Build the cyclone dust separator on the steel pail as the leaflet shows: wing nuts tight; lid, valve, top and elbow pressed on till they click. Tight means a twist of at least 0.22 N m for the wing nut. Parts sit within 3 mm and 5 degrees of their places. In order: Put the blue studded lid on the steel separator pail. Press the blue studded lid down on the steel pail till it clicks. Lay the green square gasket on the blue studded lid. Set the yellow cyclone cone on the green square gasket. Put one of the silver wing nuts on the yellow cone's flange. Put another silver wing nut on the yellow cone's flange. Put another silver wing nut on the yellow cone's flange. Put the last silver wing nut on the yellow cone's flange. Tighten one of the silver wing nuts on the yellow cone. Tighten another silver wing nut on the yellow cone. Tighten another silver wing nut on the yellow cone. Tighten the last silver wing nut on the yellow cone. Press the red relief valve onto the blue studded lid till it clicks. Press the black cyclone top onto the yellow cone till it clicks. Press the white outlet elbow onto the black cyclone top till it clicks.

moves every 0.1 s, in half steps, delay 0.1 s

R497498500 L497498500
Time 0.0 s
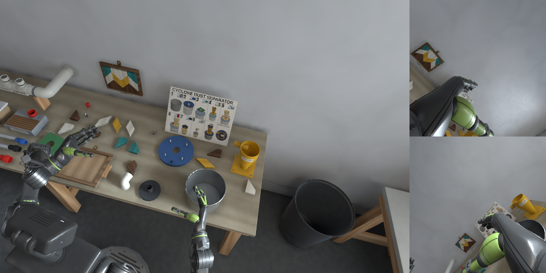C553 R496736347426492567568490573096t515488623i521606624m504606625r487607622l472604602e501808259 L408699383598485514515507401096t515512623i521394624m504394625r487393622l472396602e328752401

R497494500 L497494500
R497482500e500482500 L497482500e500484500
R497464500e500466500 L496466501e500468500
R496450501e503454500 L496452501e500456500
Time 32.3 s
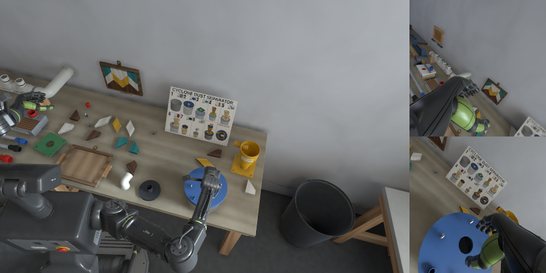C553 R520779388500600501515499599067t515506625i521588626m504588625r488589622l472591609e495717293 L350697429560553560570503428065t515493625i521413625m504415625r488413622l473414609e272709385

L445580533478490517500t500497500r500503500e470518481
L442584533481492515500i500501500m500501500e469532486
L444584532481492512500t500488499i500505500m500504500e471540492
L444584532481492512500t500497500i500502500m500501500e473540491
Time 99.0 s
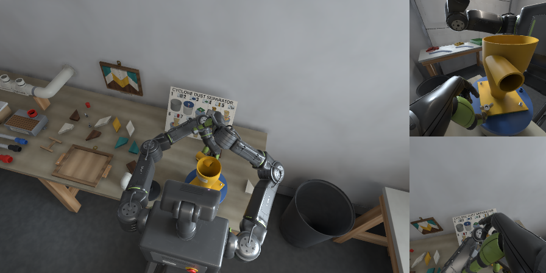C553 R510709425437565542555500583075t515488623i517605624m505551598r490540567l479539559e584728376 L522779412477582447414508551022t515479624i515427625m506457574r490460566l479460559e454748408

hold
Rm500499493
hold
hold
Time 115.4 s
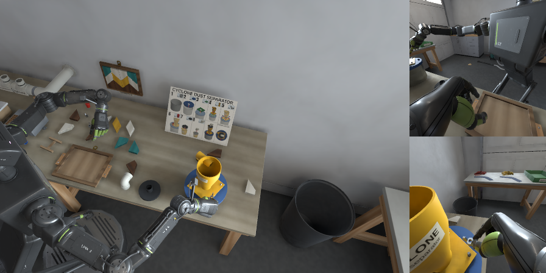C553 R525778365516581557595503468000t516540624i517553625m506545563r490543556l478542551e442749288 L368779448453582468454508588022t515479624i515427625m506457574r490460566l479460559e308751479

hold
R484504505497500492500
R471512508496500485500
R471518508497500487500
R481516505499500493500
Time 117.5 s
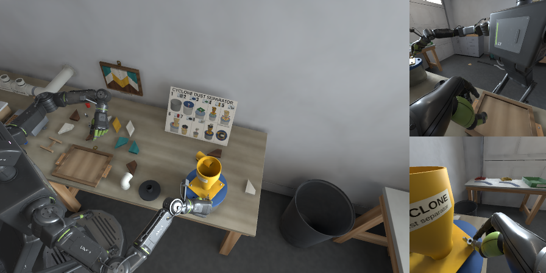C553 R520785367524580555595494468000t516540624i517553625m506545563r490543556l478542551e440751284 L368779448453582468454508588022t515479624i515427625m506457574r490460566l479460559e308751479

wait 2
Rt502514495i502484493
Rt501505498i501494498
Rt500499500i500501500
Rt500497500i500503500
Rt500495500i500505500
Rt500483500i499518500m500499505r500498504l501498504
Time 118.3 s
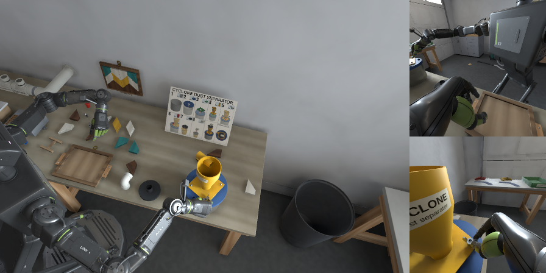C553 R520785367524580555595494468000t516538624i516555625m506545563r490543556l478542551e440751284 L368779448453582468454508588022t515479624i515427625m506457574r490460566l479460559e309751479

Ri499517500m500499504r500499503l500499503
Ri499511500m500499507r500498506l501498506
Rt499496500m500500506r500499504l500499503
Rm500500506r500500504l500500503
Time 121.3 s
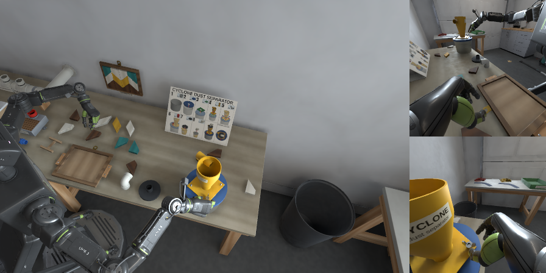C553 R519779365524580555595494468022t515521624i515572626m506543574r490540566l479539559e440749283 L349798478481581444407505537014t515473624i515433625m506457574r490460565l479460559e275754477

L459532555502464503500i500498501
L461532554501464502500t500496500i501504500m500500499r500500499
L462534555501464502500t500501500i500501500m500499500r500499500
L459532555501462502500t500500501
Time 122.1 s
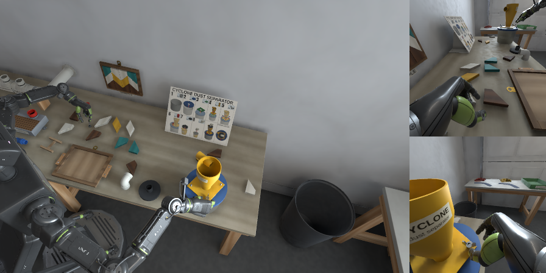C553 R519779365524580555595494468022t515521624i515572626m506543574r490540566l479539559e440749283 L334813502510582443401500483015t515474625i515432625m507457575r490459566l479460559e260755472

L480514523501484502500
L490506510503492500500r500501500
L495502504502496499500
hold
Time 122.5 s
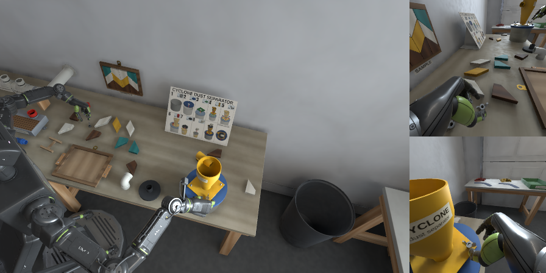C553 R519779365524580555595494468022t515521624i515572626m506543574r490540566l479539559e440749283 L331816507516582445404500472015t515474625i515432625m507457575r490460566l479460559e258755471

L500498500500500500500
hold
hold
L503510498
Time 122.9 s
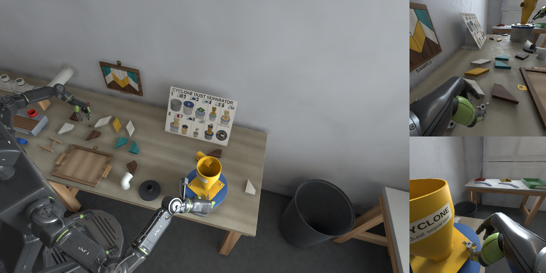C553 R519779365524580555595494468022t515521624i515572626m506543574r490540566l479539559e440749283 L331816507516582445404500472015t515474625i515432625m507457575r490460566l479460559e258755471

L509524498e515508506
L510536500e521514507
L508542501e521518507
L504536499
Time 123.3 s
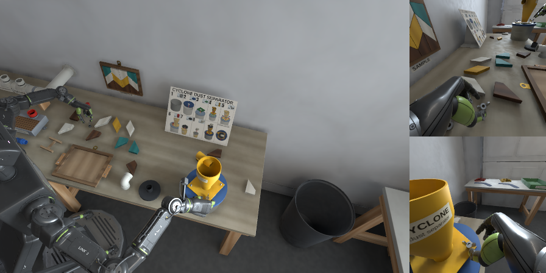C553 R519779365524580555595494468022t515521624i515572626m506543574r490540566l479539559e440749283 L333822507516582445404500472015t515474625i515432625m507457575r490460566l479460559e261757472

L502522499
L497510500
hold
hold
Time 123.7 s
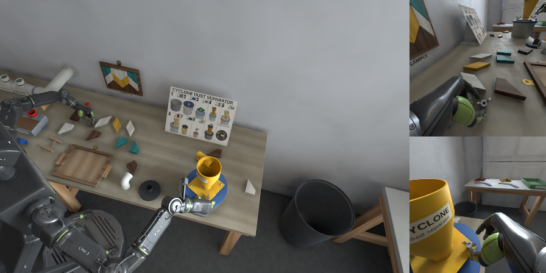C553 R519779365524580555595494468022t515521624i515572626m506543574r490540566l479539559e440749283 L333827508516582445404500472015t515474625i515432625m507457575r490460566l479460559e263760472

Lt500493499i500505500
hold
Li500505500
Lt500496500i501505500
Li501505500
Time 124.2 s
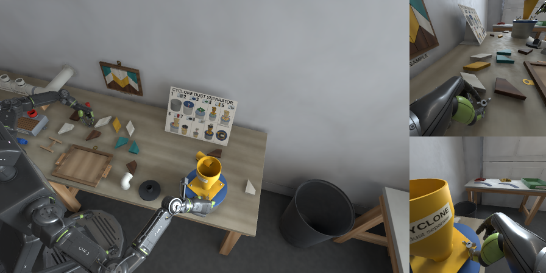C553 R519779365524580555595494468022t515521624i515572626m506543574r490540566l479539559e440749283 L333827508516582445404500472006t515468624i515437625m507457575r490460566l479460559e263760472

Lt500497500i501505500
Lt500496500i500505500
Lt500496500i500505500
Lt500496500i501506500
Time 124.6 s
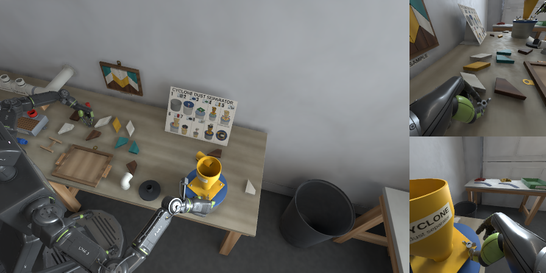C553 R519779365524580555595494468022t515521624i515572626m506543574r490540566l479539559e440749283 L333827508516582445404500472000t515464624i516443626m507457575r490460566l479460559e263760472

Lt500496500i501505499
L500498500t500497499i501505498m500500499
Lt501488496i502512495m500500497r500499498l500500498
Lt502481492i503519492r500500497
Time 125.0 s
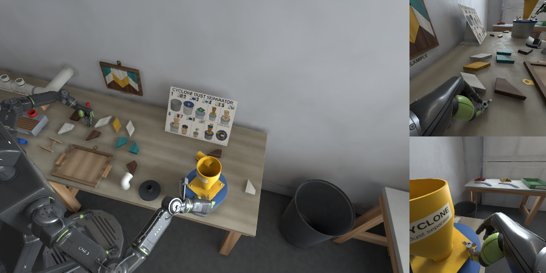C553 R519779365524580555595494468022t515521624i515572626m506543574r490540566l479539559e440749283 L333827508516582445404500472000t515462625i517446626m507457574r490460566l479460559e263760472

Lt502480491i503520491m500500497r500500497l501500497
Lt503480491i503521490m500500497r500500497
Lm500500497r500500497l501499498
Lt504481492m500500497r500500497l500500498
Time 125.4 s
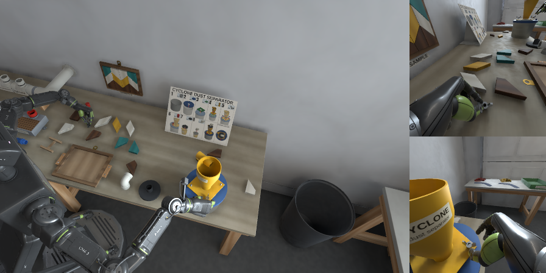C553 R519779365524580555595494468022t515521624i515572626m506543574r490540566l479539559e440749283 L333827508516582445404500472000t514459623i518447626m507457570r490460563l479460556e264760472

Lm500500497r500500497l500500498
hold
Lt505481492m500500497r500499497l500499498
hold
R494496499500498500500t500501500i500499500 L499496498
R482490504500496500500t500505499i500494499m500500499r500500499 L498484497m500499498r499499499l500499498
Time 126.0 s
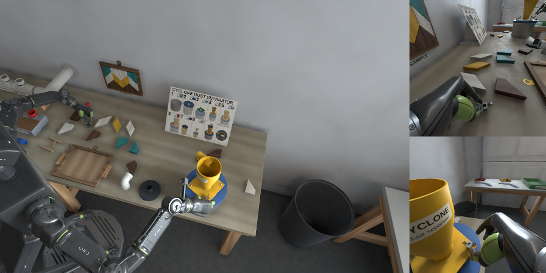C553 R519779365524580555595494468022t515521624i515572626m506543574r490540566l479539559e440749283 L333827508516582445404500472000t514460623i517447625m507456565r490459558l479459552e264760472

R466482509500494500500t500503500i500497500m500500501r499500500 L498468497
R446474519501490502500t500506499i500494499m499500500r500500499 L492448493
R431470529501486502500t500502500i500499500m500500501r500500501 L486434486t506480492m500499499r500498499
R421474542498482501500t500504499i500495499m500500499r500500499 L476426476
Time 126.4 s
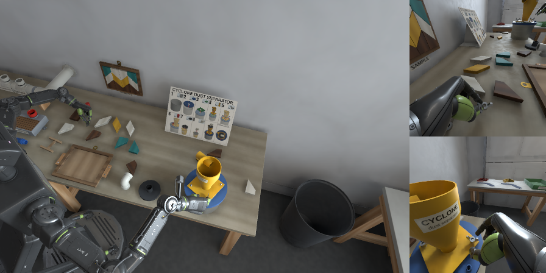C553 R513776368521580556596494473016t515525624i515568625m506543574r490540566l479539559e439748281 L333821507516582445404500472000t514460623i517447625m507455563r490459557l478458551e261757472

R415480554498480501500t500500501i500500501m500500501r500500501 L470426468
R421492565500480503500t500503500i500496499m500500499r500500499e511500517 L471434469
R429504574500480503500t500498501i500501500m500500501r500500501 L475444474
R439512581500482503500t500499500 L482460481
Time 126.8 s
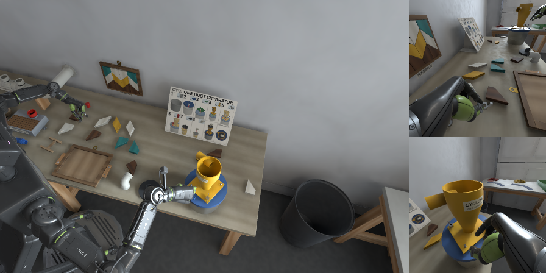C553 R495772379512580558599495486012t515528624i516566625m506543574r490540566l479539559e439747282 L327806502516582446404500472000t515460624i517447625m507455562r490457556l478458551e250748467

R443520586500482503500i499503501 L487474487
R444522585498482501500 L495486494
R446522583498484501500 L498494497
R446522583500484503500e519522566
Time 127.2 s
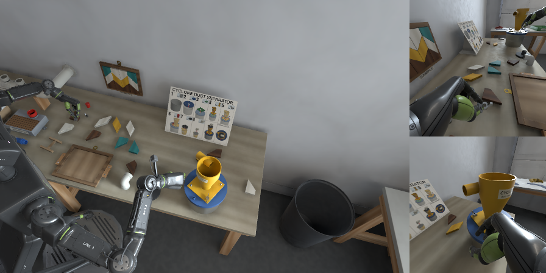C553 R482776397503581558600496499014t515527624i515568626m506543574r490540567l479539559e444752293 L324800499516582445404500472000t515460624i517447625m507455562r490457556l478458551e246745464

R446522583498484501500e516520566
R444522585500482500500e513520571
R444522585501482502500
R446522583500484503500
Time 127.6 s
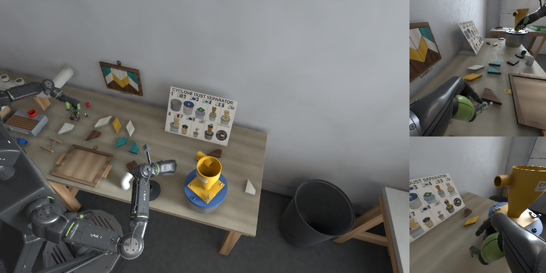C553 R470782416495582558599497512014t515527624i515568626m506543574r490540567l479539559e448757308 L324800499516582445404500472000t515460624i517447625m507455562r490457556l478458551e246745464

R446522583498484501500
R446522583500484500500 Lt507480492
R446522583500484500500e494514576
R446524583500482503500
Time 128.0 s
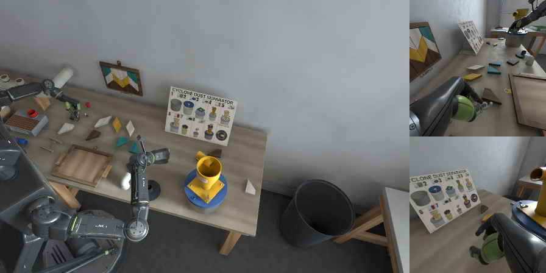C553 R458787434488582556597498524014t515527624i515568626m506543574r490540567l479539559e448762325 L324800499516582445404500472000t515460624i517447625m507455562r490457556l478458551e246745464

R450524582501484502500
R453538580501486502500
R463550575500488500500
R475558563500492500500e475520558
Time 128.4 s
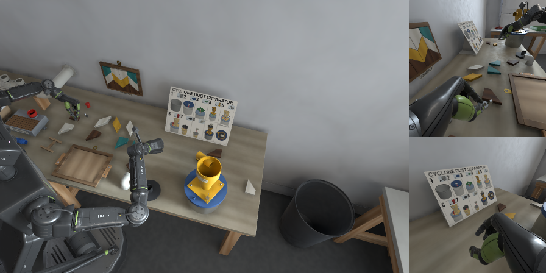C553 R446793453480582554593500536014t515527624i515568626m506543574r490540567l479539559e445766342 L324800499516582445404500472000t517460624i517447625m507455562r490457556l478458551e246745464

R487558548
R496546531
R500530516500500500500
R502512506
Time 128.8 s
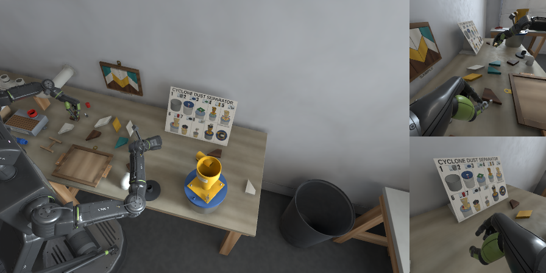C553 R442805464477582552592500539014t515527624i515568626m506543574r490540567l479539559e439770352 L324800499516582445404500472000t517460624i517447625m507455562r490457556l478458551e246745464

R500504500
hold
hold
hold
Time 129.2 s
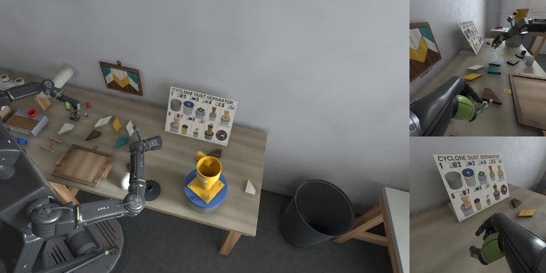C553 R442807466477582552592500539014t515527624i515568626m506543574r490540567l479539559e439771353 L324800499516582445404500472000t517460624i517447625m507455562r490457556l478458551e246745464

hold
hold
R503498495
hold
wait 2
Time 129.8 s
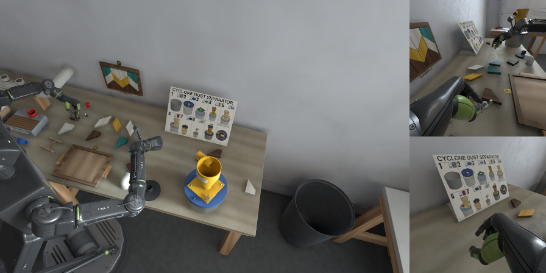C553 R443807465477582552592500539014t515527624i515568626m506543574r490540567l479539559e439771352 L324800499516582445404500472000t517460624i517447625m507455562r490457556l478458551e246745464

B500500502
B499503510
Lt503480492i503520491 B497508523
B495513537
B493517550
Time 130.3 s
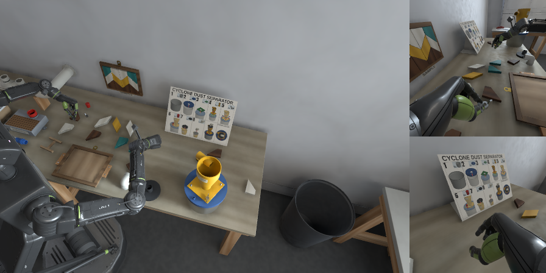C553 R439808469475582552591501542014t515527624i515568626m506543574r490540567l479539559e437771357 L319800499518582446405500469000t517460624i517447625m507455562r490457556l478458551e241745462

R496496498 B491520561
B490523567
B489524572
B488524574
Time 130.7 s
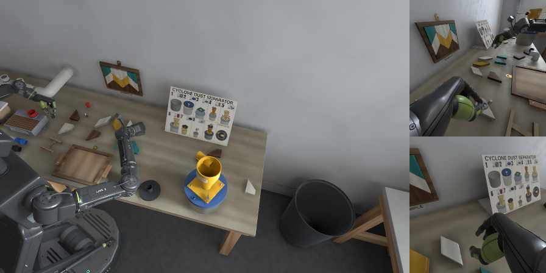C553 R408807490467582547582500557014t515527624i515568626m506543574r490540567l479539559e427771379 L285800499527582449412500453000t516460624i518447626m507455562r490457556l478458551e215745449

B489524573
B490522567
B491520560
B493516550
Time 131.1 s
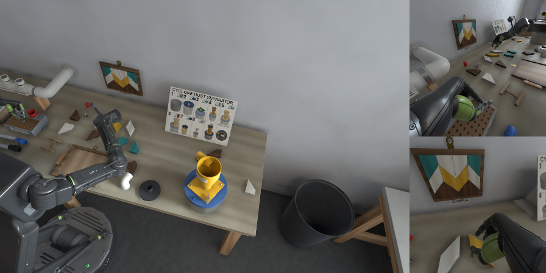C553 R367807508458582539568500573014t515527624i515568626m506543574r490540567l479539559e409771403 L244800491537582456424500435000t516460624i518447626m507455562r490457556l478458551e187745427

B495512537
B497508522
B499503509
hold
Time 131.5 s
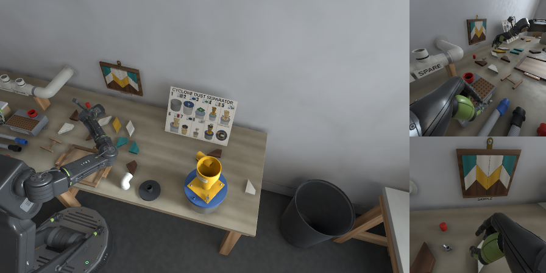C553 R343807514454582533559500581014t515527624i515568626m506543574r490540567l479539559e397771415 L224800482542582461432500427000t516460624i518447626m507455562r490457556l478458551e174745413

hold
hold
hold
hold
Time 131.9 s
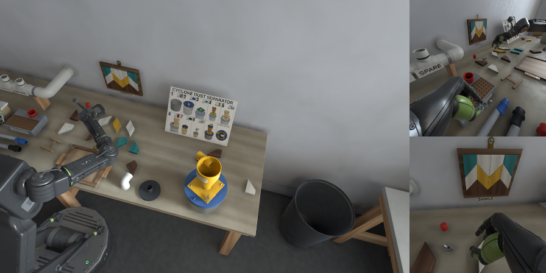C553 R344807514454582533559500581014t515527624i515568626m506543574r490540567l479539559e397771415 L224800483542582461432500427000t516460624i518447626m507455562r490457556l478458551e174745412

hold
Lt505481492i503521490
hold
hold
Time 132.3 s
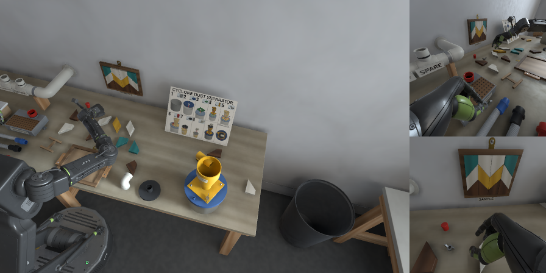C553 R343807514454582533559500581014t515527624i515568626m506543574r490540567l479539559e397771415 L223800482542582461432500427000t516460624i517447626m507455562r490457556l478458551e174745412

R488504501
R475510504
R459520509
R449526512
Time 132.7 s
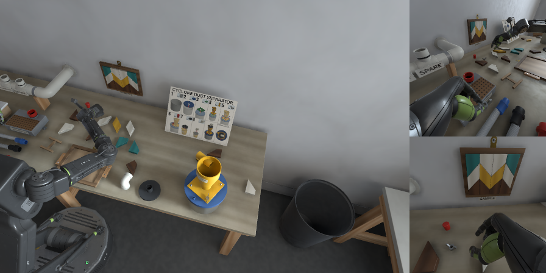C553 R340808515454582533559500581014t515527624i515568626m506543574r490540567l479539559e395772416 L224800482542582461432500427000t517460624i516447625m507455562r490457556l478458551e174745412

R446526512
R452522510
R465516507
R477510503
